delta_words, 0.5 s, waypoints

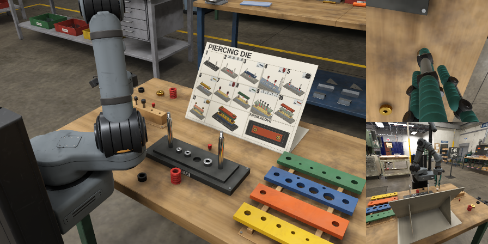R -216 606 928, 0 100 1, 25 1 -97, 34. Base. Camera 686, -2 53 85, 100 3 0

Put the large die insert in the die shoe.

R left 9 up 1 away 12 ccw 1 tipleft 1 B500500500
